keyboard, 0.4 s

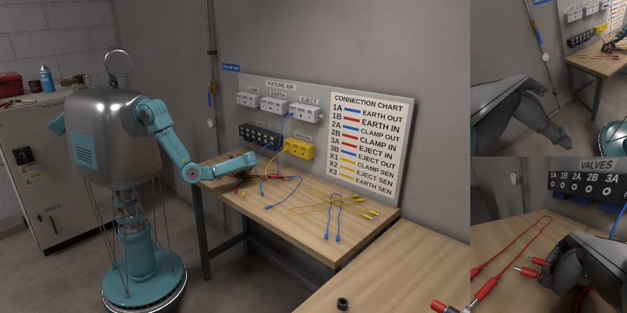R -38 792 1522, -52 82 24, 43 0 90, 0, tips 18 34 107, 19 54 108, 6 43 74. L -707 559 1871, 21 91 -36, -87 0 -50, 96, tips 15 12 123, 21 -106 124, 4 -106 125. Base. Camera 790, -2 41 91, 100 6 0

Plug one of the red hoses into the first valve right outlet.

R> x1 thumb 1 7 -4 index 2 -6 -5 middle 0 0 -3
